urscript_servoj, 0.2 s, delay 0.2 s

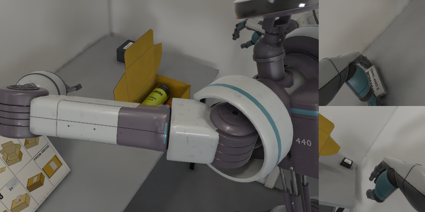R joints 53 118 -68 128 -55 -24 153, 514 -570 1026, 51 1 -86, 86 2 51, 31, tips 21 32 153, 30 84 155, 6 84 154. L joints 116 41 -122 86 51 -41 69, 861 262 824, 0 8 -100, -100 2 0, 119, tips 21 17 150, 30 -133 152, 6 -134 153. Torso joints 471. Base. Camera -192 718 1810, 52 -56 -65, -71 -71 4
servoj([0.9252, 2.0670, -1.1886, 2.2387, -0.9640, -0.4146, 2.6627]) # right
rq_move(188) # right
set_thumb([0.021, 0.032, 0.153]) # right
set_index([0.030, 0.084, 0.155]) # right
set_middle([0.006, 0.084, 0.154]) # right
servoj([2.0270, 0.7169, -2.1377, 1.4998, 0.8929, -0.7120, 1.2123]) # left
rq_move(0) # left
set_thumb([0.021, 0.017, 0.150]) # left
set_index([0.030, -0.133, 0.152]) # left
set_middle([0.006, -0.134, 0.153]) # left
set_torso([0.471])
set_base([0.000, 0.000, 0.0000])

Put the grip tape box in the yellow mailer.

set_thumb([0.021, 0.033, 0.153]) # right
set_middle([0.006, 0.084, 0.155]) # right
servoj([2.0271, 0.7174, -2.1377, 1.5007, 0.8919, -0.7125, 1.2132]) # left
rq_move(9) # left
set_thumb([0.021, 0.011, 0.153]) # left
set_index([0.030, -0.124, 0.155]) # left
set_middle([0.006, -0.125, 0.155]) # left
set_base([0.000, 0.000, 0.0001])
